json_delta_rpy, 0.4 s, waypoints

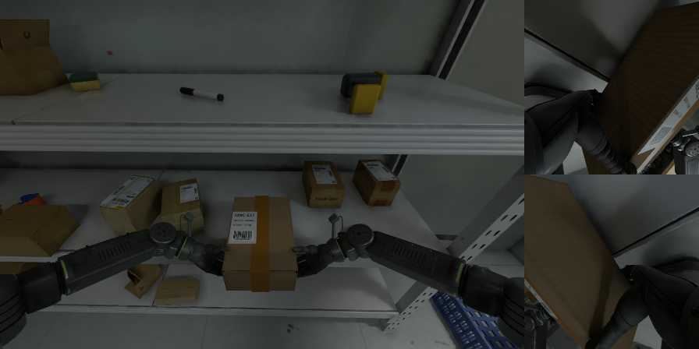R 466 -76 735, -20 97 13, 16 16 -97, 81, tips 13 -17 100, 17 100 96, 3 96 103, -11 93 101, -24 88 86. L 468 82 737, -21 -97 14, -15 17 97, 81, tips 12 15 100, 17 -103 94, 3 -99 100, -11 -97 99, -24 -94 81. Base. Head 0 37. Camera 142 0 1274, 80 0 -60, 0 -100 0

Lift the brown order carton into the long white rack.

{"right": {"position": {"x": 2.8, "y": 6.1, "z": -10.9}, "rotation": {"roll": 0.5, "pitch": 0.6, "yaw": -0.5}, "thumb": {"thumb_x": -1.1, "thumb_y": 24.5, "thumb_z": 5.3}, "index": {"index_x": 0.0, "index_y": -2.6, "index_z": 1.0}, "middle": {"middle_x": 1.5, "middle_y": -19.3, "middle_z": 3.1}, "ring": {"ring_x": 1.0, "ring_y": -10.7, "ring_z": 3.0}, "little": {"little_x": -0.1, "little_y": -0.6, "little_z": -0.2}}, "left": {"position": {"x": 3.4, "y": -5.5, "z": -9.8}, "rotation": {"roll": -0.4, "pitch": 0.0, "yaw": 0.1}, "thumb": {"thumb_x": 0.1, "thumb_y": -22.3, "thumb_z": 5.0}, "index": {"index_x": 0.5, "index_y": 4.6, "index_z": 2.8}, "middle": {"middle_x": 0.2, "middle_y": 15.5, "middle_z": 3.5}, "ring": {"ring_x": 0.9, "ring_y": 7.6, "ring_z": 3.0}, "little": {"little_x": 0.4, "little_y": -1.2, "little_z": -1.1}}}
